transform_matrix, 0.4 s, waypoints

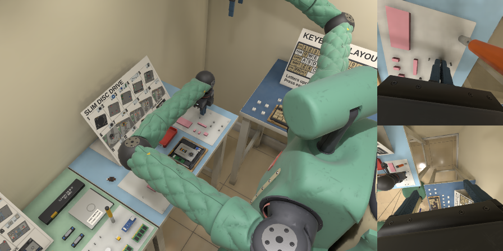R 543 -718 1225, 0 0 -100, 0 -100 0, 110. L 548 -411 826, 0 0 -100, -12 -99 0, 4. Camera 174 535 1978, 27 -57 -78, -90 -44 0
right matrix: 1.000 -0.001 -0.001 0.543 -0.001 -1.000 0.001 -0.718 -0.001 -0.001 -1.000 1.225; gripper: 0.110
left matrix: 0.993 -0.116 0.000 0.548 -0.116 -0.993 0.001 -0.411 -0.001 -0.001 -1.000 0.826; gripper: 0.004

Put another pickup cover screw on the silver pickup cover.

right matrix: 1.000 0.000 -0.001 0.543 0.000 -1.000 0.001 -0.718 -0.001 -0.001 -1.000 1.225
left matrix: 0.993 -0.116 0.000 0.548 -0.116 -0.993 0.002 -0.411 -0.001 -0.002 -1.000 0.831; gripper: 0.000
